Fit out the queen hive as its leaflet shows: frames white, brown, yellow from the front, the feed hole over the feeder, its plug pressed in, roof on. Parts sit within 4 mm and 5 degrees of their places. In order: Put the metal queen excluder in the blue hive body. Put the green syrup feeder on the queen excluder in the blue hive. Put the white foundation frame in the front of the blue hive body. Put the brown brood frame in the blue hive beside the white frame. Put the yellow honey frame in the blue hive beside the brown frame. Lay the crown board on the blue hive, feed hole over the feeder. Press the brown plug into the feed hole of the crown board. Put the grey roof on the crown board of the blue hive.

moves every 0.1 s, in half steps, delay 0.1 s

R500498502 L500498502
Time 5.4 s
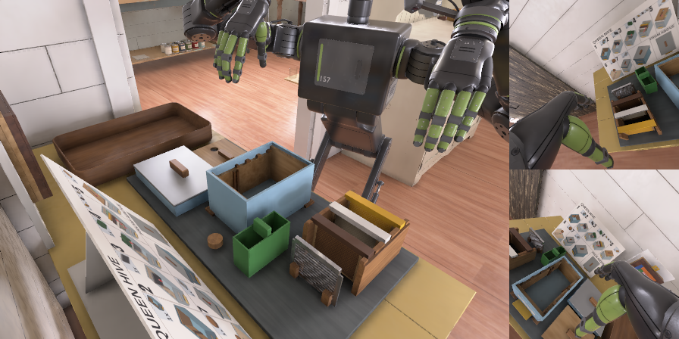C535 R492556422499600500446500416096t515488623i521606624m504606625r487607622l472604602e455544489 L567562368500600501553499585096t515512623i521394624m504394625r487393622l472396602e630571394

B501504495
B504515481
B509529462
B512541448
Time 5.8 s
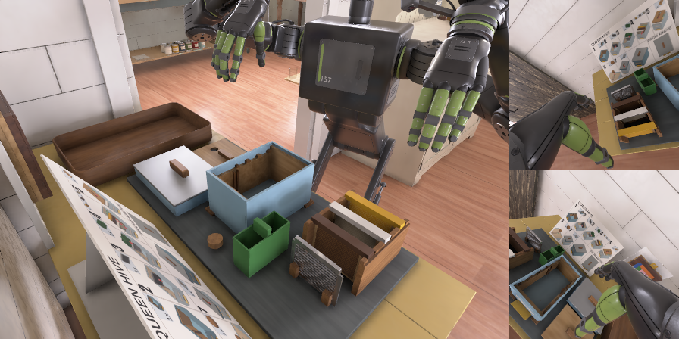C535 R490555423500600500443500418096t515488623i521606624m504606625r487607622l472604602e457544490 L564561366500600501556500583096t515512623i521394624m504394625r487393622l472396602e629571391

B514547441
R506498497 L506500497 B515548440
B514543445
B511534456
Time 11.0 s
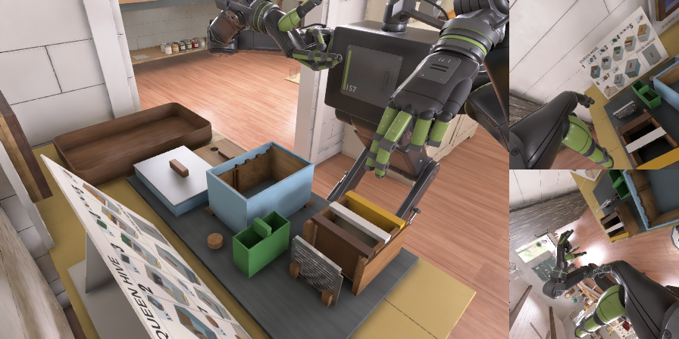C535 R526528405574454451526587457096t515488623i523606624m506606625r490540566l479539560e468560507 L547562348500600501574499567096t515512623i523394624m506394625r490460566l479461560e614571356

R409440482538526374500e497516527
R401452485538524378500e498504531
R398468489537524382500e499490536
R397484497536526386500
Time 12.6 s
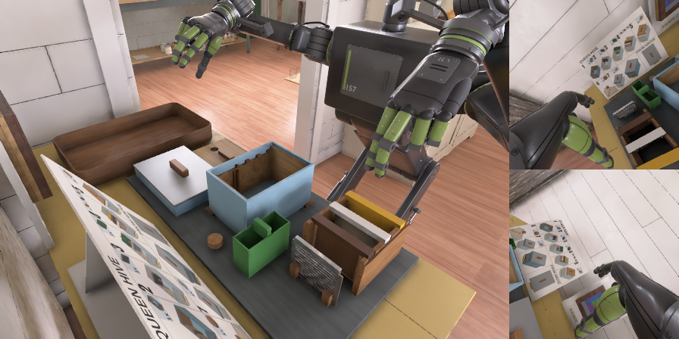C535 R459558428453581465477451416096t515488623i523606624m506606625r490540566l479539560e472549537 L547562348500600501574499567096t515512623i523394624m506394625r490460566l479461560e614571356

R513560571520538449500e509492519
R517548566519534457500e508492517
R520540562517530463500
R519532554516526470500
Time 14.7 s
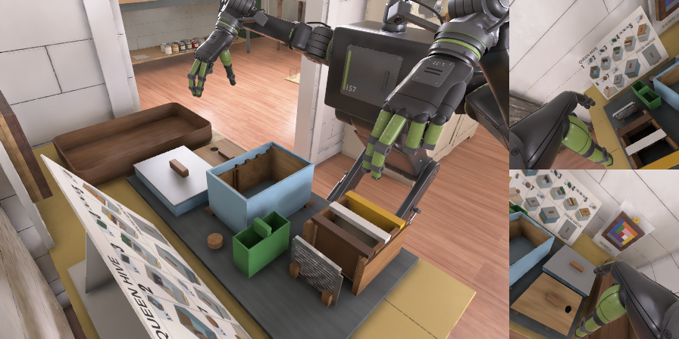C535 R468578455500600501425500434096t515488623i523606624m506606625r490540566l479539560e476547546 L545564348500600501574500567089t515506624i523404626m506401625r490460566l479461560e615571356

L446556485498500502500t500488500i501511500m500512500e500508500
L442566485497500504500t500488500i501512500m500512500e488526504
L440576488497500504500t500488500i500512500m500512500
L446580489497500504500t500489500i500512500m500512500
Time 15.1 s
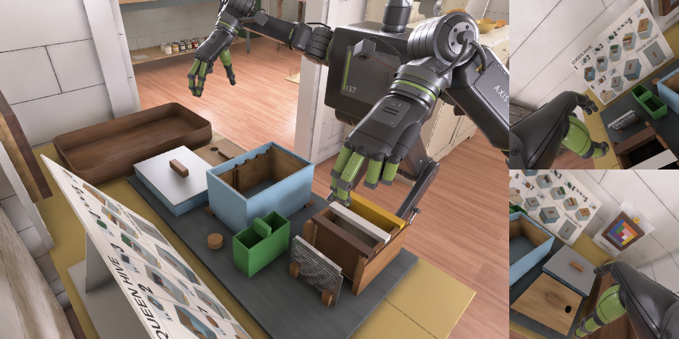C535 R468578455500600501425500434096t515488623i523606624m506606625r490540566l479539560e476548546 L532577344498600499574502567058t515490624i524420625m506416625r490460566l479461560e614573356

R502500502 L456586490497500504500t500490500i500512500m500512500
L471582492t500491500i500506500m500511500
L481576494t500491500i500504500m500505500
L490562497t500497500m500504500
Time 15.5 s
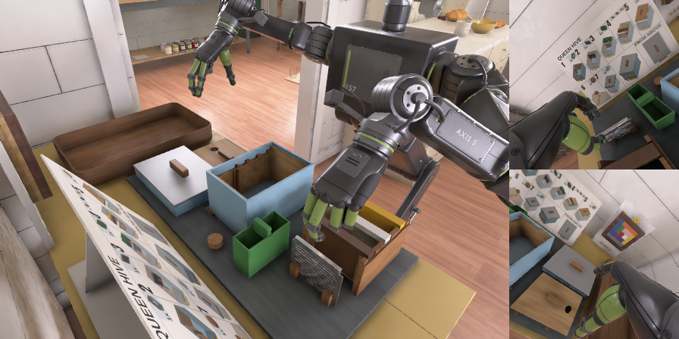C535 R468578455500600501425500434096t515488623i523606624m506606625r490540566l479539560e476547546 L523596342496600498574504567032t515478625i524431626m506431625r490460566l479461560e612582358

L498542500i500501500m500501500
L502520502t500494499i499504499m500505499r500500499l500500499
L502504502498500500500t500499500i500501500m500501500l500501500
Lt500499500l500500501
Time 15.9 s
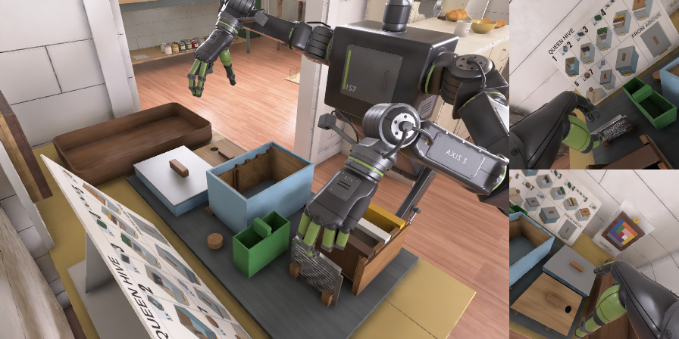C535 R468578455500600501425500434096t515488623i523606624m506606625r490540566l479539560e476547546 L522604342496600498574505567023t515473624i523435625m506435625r490460566l479461559e613587359

Li500498500m500498500l500500501
Li500499500
hold
Lr500500501
L502496502
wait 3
L502510500
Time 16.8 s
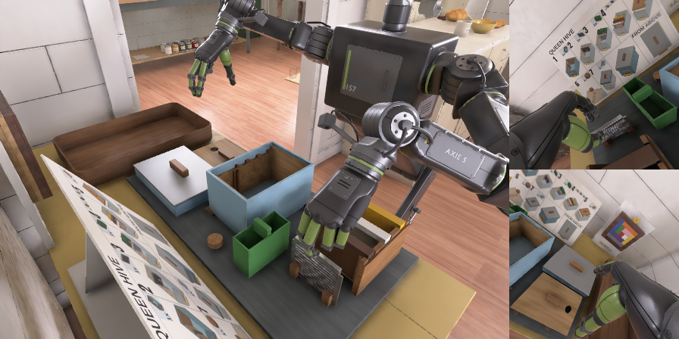C535 R468578455500600501425500434096t515488623i523606624m506606625r490540566l479539560e476547546 L522604342496600497574505567025t515473624i524433625m506433625r490460566l478461560e613587359

L502524498
L502528500
L502524502
L502516502500500502500
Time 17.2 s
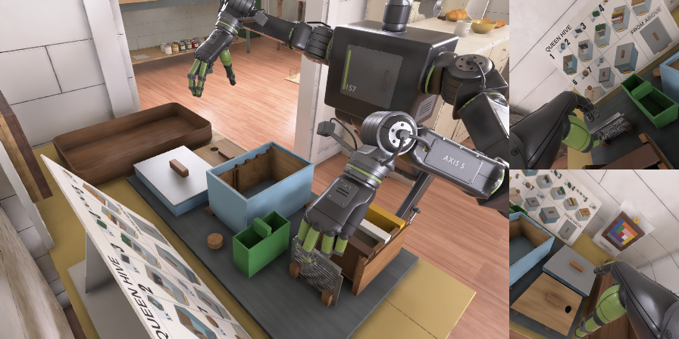C535 R468578455500600501425500434096t515488623i523606624m506606625r490540566l479539560e476547546 L522608341496600497574505567025t515473624i524433625m506433625r490460566l478461560e614589359

L502508500
L502500500
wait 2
Lt500495500i500505500m500504500
hold
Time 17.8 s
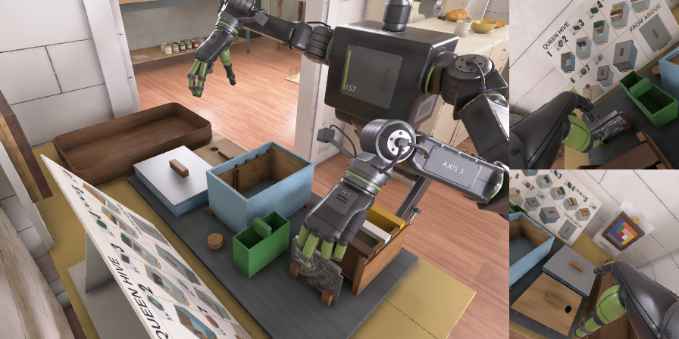C535 R468578455500600501425500434096t515488623i523606624m506606625r490540566l479539560e476547546 L522610341495600497574505567025t515473624i524433625m506433625r490460566l478461560e615590360

Lt500495500i500506500m500505500
Lt500496500i500506500m500505500
Lt500496500i500506500m500505500
Lt500496500i500506500m500505500
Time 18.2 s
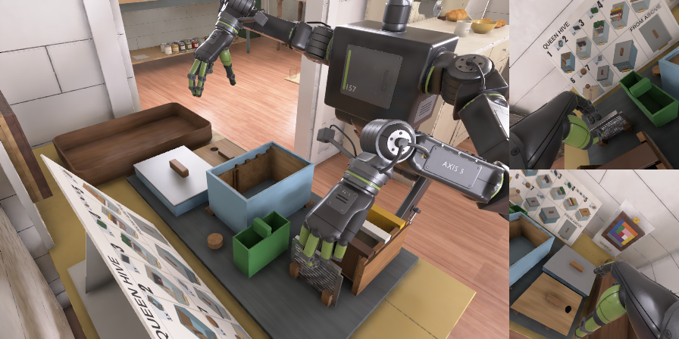C535 R468578455500600501425500434096t515488623i523606624m506606625r490540566l479539560e476547546 L522610341495600497574505567013t515467624i524440626m506439625r490460566l478461560e615590360

Lt500496500i500506500m500505500
Lt500499500i500503500m500505500
Lt500500499i499501499m500505500
Lt500496499i499504499m500501500
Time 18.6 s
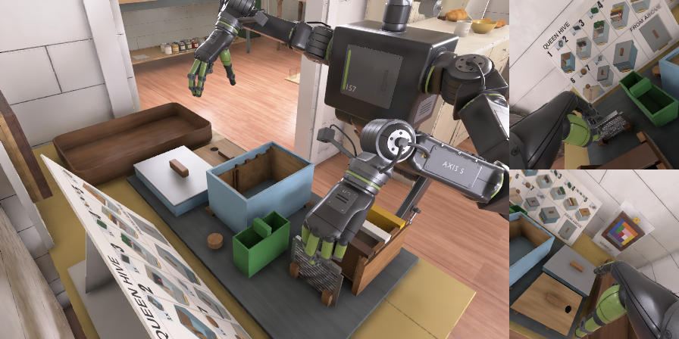C535 R468578455500600501425500434096t515488623i523606624m506606625r490540566l479539560e476547546 L522610341495600497574505567005t515466625i524445626m506445626r490460566l478461560e615590360

Lt501490497i499505498m500501498r500500498l500500498
Lt501486496i499507498m500503497r500500497l501500497
Lt501486496r500500497
L502490502i498508497m500505498r500500497l501499497
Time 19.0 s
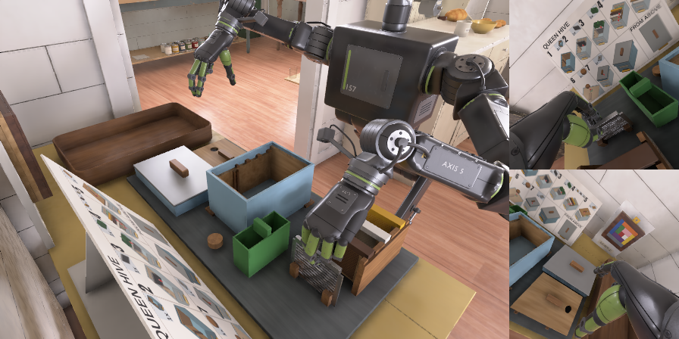C535 R468578455500600501425500434096t515488623i523606624m506606625r490540566l479539560e476547546 L522610341495600497574505567004t515465624i524446626m506445625r490460565l479461558e615590360

L502472502r500500497
L500448500m499505498r500500497l501500498
L502426500r500500497l500500498
L499410508
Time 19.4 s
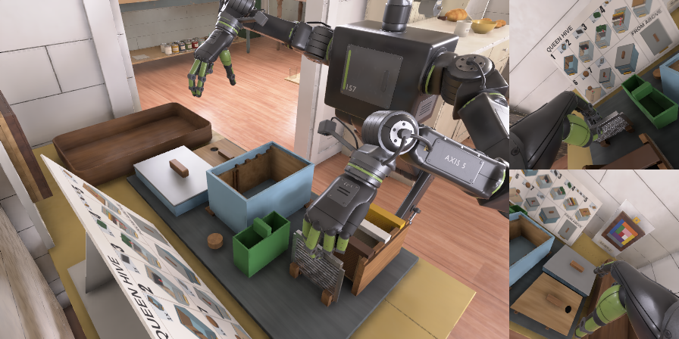C535 R468578455500600501425500434096t515488623i523606624m506606625r490540566l479539560e476547546 L522605341495600497574505567003t515464625i524446626m507445625r490460561l479460555e614588359

L492400519i498507498r500499497l500500498
L481406537500500498500
L469422556497500496500l500499498
L459444574495500495500
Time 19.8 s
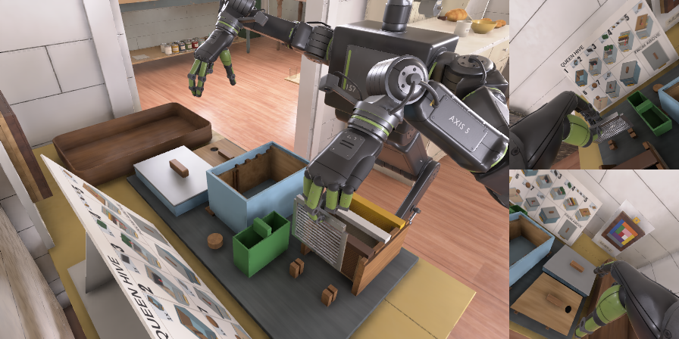C535 R468578455500600501425500434096t515488623i523606624m506606625r490540566l479539560e476547546 L520585345496600497574505567003t515464625i524446626m506445625r490459558l479460553e605579358

L452460583493500495500r500499499
L449474587494500497500e430460521
L448482594496500497500e438446522
L448488594495500495500r499499499l500499499e443434528
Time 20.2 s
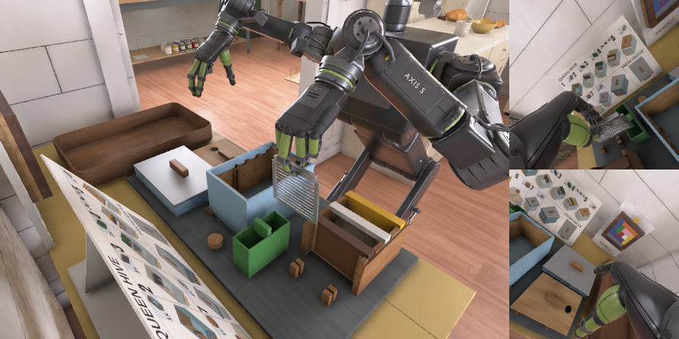C535 R468578455500600501425500434096t515488623i523606624m506606625r490540566l479539560e476548546 L510576362499600493574505567003t515464625i524446626m506445625r490458557l478459552e590571362

L447492592496500497500e444438532
L449498589496500497500e441442540
L451500585496500497500e439452546
L459504572497500496500e449464543
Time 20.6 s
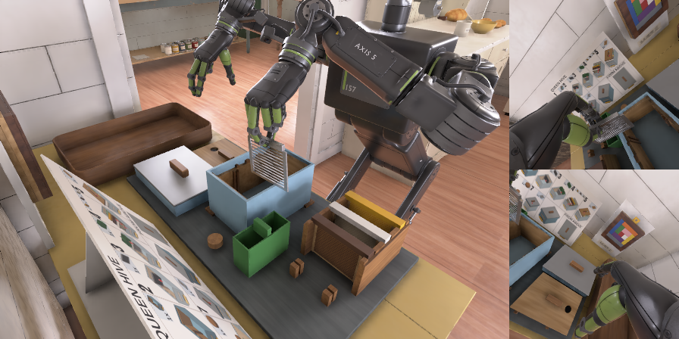C535 R468578455500600501425500434096t515488623i523606624m506606625r490540566l479539560e476547546 L498575383503599489574505567003t515464625i524446626m506445625r490458556l478458551e577557369

L469502556498500498500e463464537
L484498534e477472525
L496498515e489490511
Le498498502
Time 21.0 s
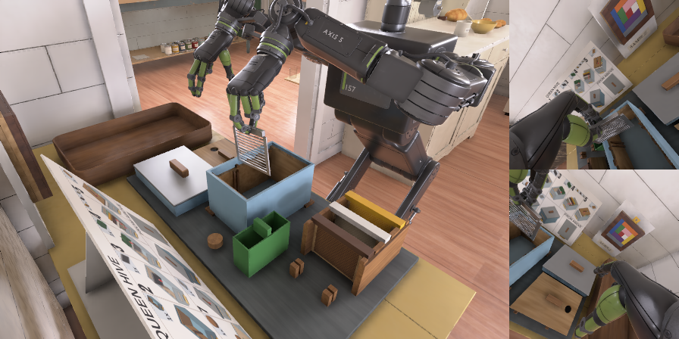C535 R468578455500600501425500434096t515488623i523606624m506606625r490540566l479539560e476547546 L491576395505599487574505567003t515464625i524446626m506445625r490458556l478458551e569550377

hold
hold
hold
hold
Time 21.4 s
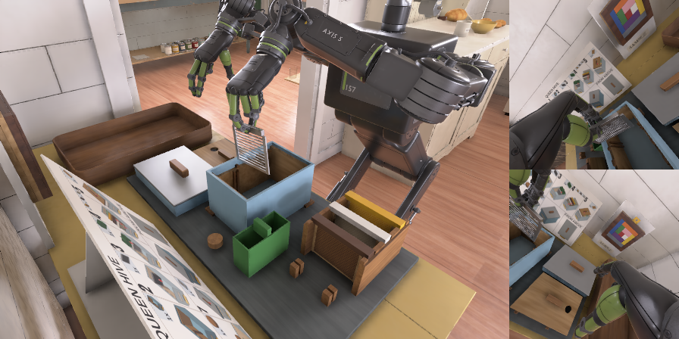C535 R468578455500600501425500434096t515488623i523606624m506606625r490540566l479539560e476547546 L490576395505599487574505567003t515464625i524446626m506445625r490458556l478458551e569550377

hold
hold
L504512497500494502500e504498497
L503524496503490504500e507494495
L503528496e503504496
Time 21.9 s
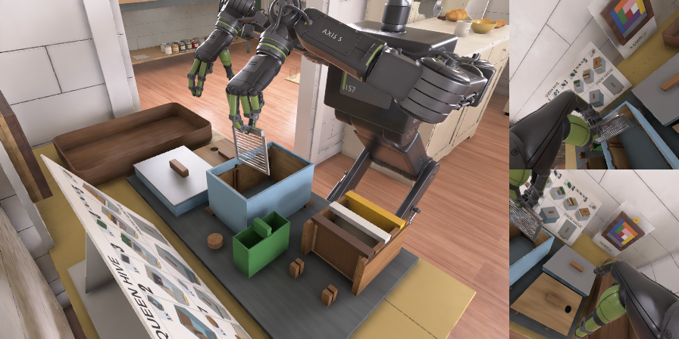C535 R468578455500600500425500434096t515488623i523606624m506606625r490540566l479539560e476547546 L490577395504599487573505568003t515464625i524446626m506445625r490458556l478458551e569550376

L502528500e501512496
L502528500
L502522502
L499514504500500502500
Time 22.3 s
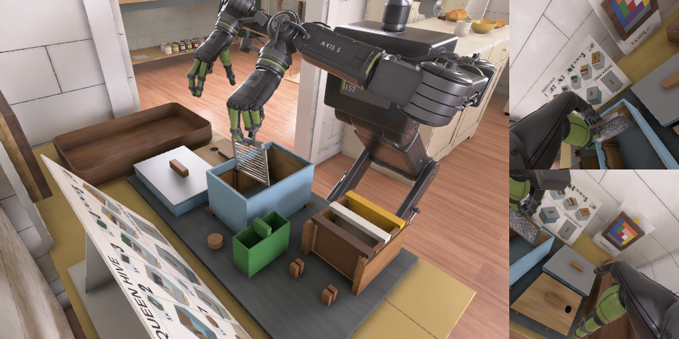C535 R468578455500600501425500434096t515488623i523606624m506606625r490540566l479539560e476547546 L490584395504599488571505570003t515464625i524446626m506445625r490458556l478458551e570551375

L497510506503500504500
L504518499507500507500
L513526490509500509500
L513518490507500507500
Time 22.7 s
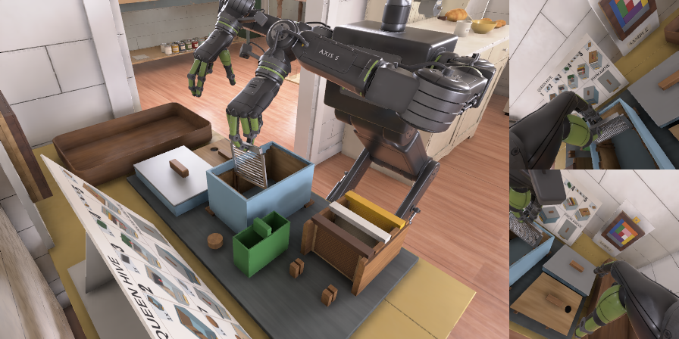C535 R468578456500600500425500434096t515488623i523606624m506606625r490540566l479539560e476547546 L490588396501600491571506570003t515464625i524446626m506445625r490458556l478458551e570554374

hold
hold
L502498502
L504500499
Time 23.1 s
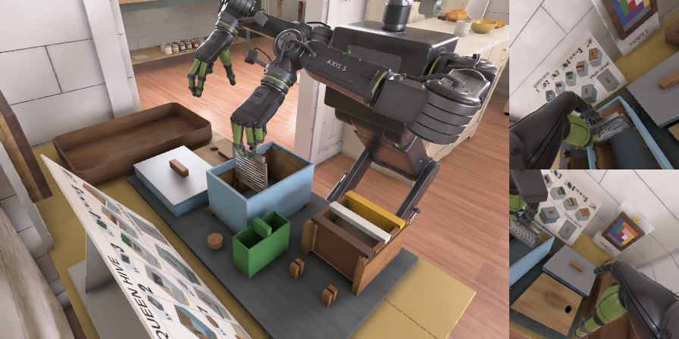C535 R468578455500600501425500434096t515488623i523606624m506606625r490540566l479539560e476547546 L491591394498600494571506570003t515464625i524446626m506445625r490458556l478458551e572557372

L509512493504500503500
L513526488507500507500
L511536491507500507500
L507540495505500505500
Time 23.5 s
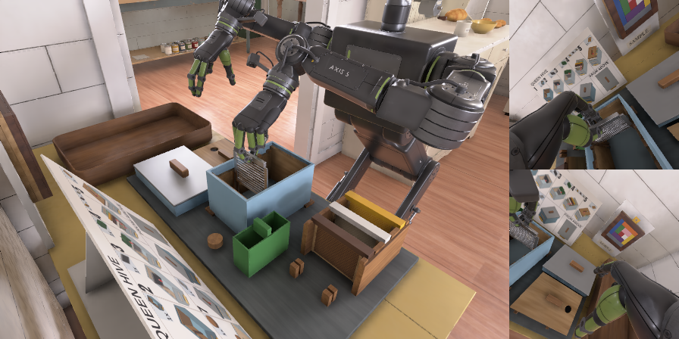C535 R468578455500600500425500434096t515488623i523606624m506606625r490540566l479539560e476547546 L492594393496600496571506570003t515464625i524446626m506445625r490458556l478458551e575560370

L506542497
L502542498e502520498
L502532500e502512498
L504522499e504508497
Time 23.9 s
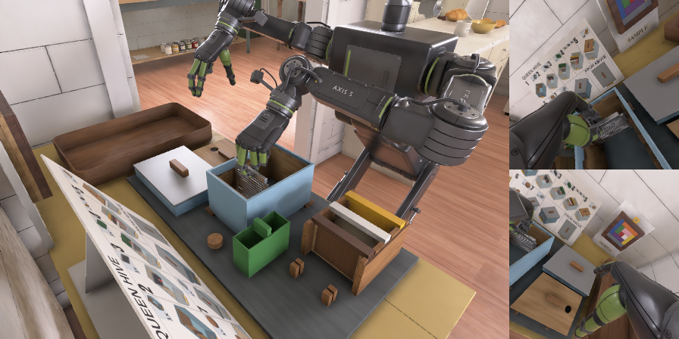C535 R468578455500600500425500434096t515488623i523606624m506606625r490540566l479539560e476547546 L492603393494600498571506570003t515464625i524446626m506445625r490458556l478458551e577565368

L504516499
L502508498
hold
hold
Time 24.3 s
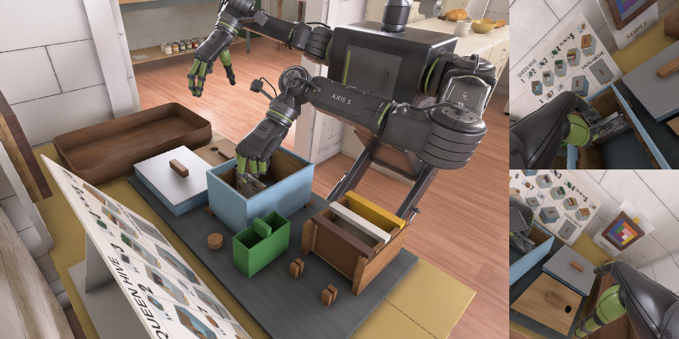C535 R468578455500600501425500434096t515488623i523606624m506606625r490540566l479539560e476547546 L492607393493600498571506570003t515464625i524446626m506445625r490458556l478458551e577567368

Lt502491497i499505498m500504498
Lt501497499i500502499m500501499
Lt500501500i500499500m500499500
Lt500503500i500497500m500497500
Lt500505500i499495500m500495500
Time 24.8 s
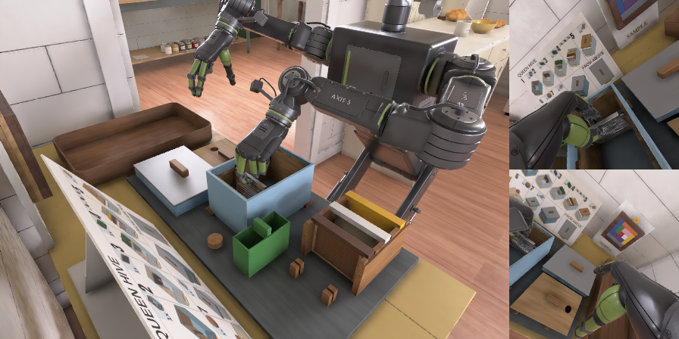C535 R468578455500600501425500434096t515488623i523606624m506606625r490540566l479539560e476547546 L492607393494600498571506570006t515466625i524445626m506444625r490458556l478458551e577567368

Lt500510499i499487499m500490500r500500503l501502504
Lt500505499i500489499r500501504l500501503
Lt500502500i500494500r500502507l501502505
Li500499500r500500504l500501503
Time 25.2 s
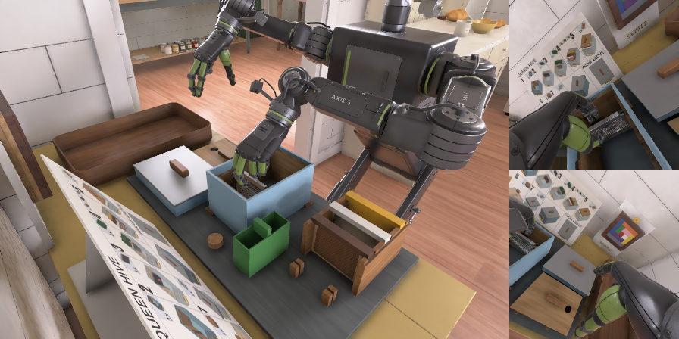C535 R468578455500600501425500434096t515488623i523606624m506606625r490540566l479539560e476547546 L492608392494600498571506570024t515473624i524434625m506435625r490458559l478460554e577567368

Lr500500503l500500503
Lt500499500r500500502l500500502
Lr500500502
Lr500500502l501500502
L504494499
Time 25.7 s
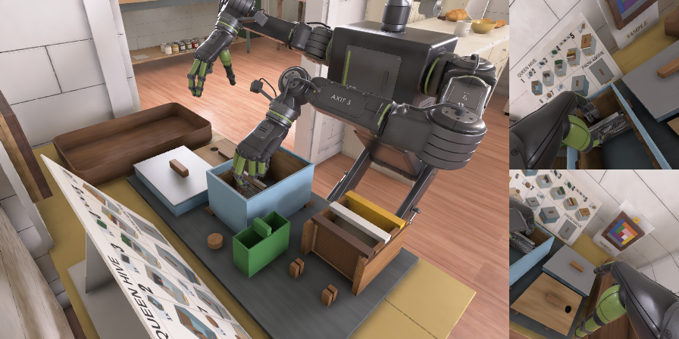C535 R468578455500600501425500434096t515488623i523606624m506606625r490540566l479539560e476547546 L492608393494600498571506570024t515473624i523434625m506434625r490459564l478461558e577567368

L505476495r500501501l501500501
L506458483r500501501
L510456454497500496500
L517464427495502491500
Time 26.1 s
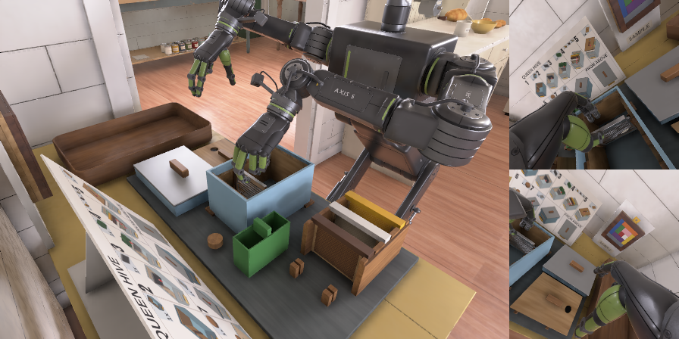C535 R468578455500600500425500434096t515488623i523606624m506606625r490540566l479539560e476547546 L493602390494600498571506570024t515473624i523434625m506434625r490460566l479461559e578565367

L520478407492502489500
L522492402491502489500
L520508407491502489500e528492486
L518516419491502489500
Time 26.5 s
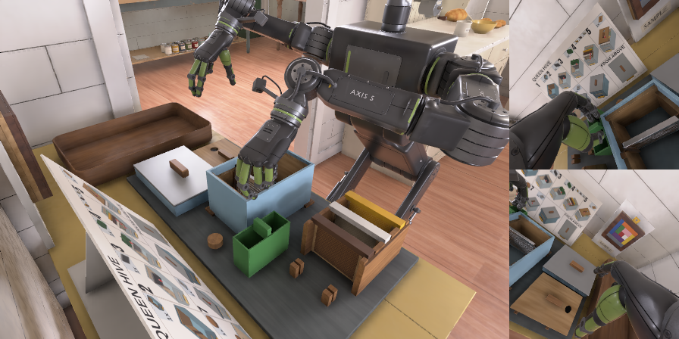C535 R468578455500600501425500434096t515488623i523606624m506606625r490540566l479539560e476547546 L497599370502600492572504569024t515472624i523434625m506434625r490460566l479461559e585562364

L513524446
L509530475498500498500
L505520491
hold
